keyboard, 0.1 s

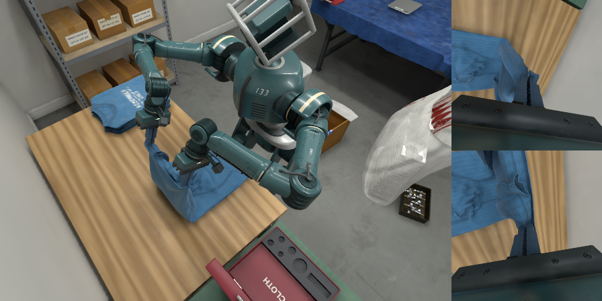R -269 786 638, -26 92 -31, -70 -40 -59, 4. L -131 785 472, -34 92 -22, -69 -40 -60, 3. Base. Camera 1871, 0 80 60, 100 0 0

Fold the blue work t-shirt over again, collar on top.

R> d7 f8 w6 j1 x2 L> d6 f8 w6 k1 j1 x2
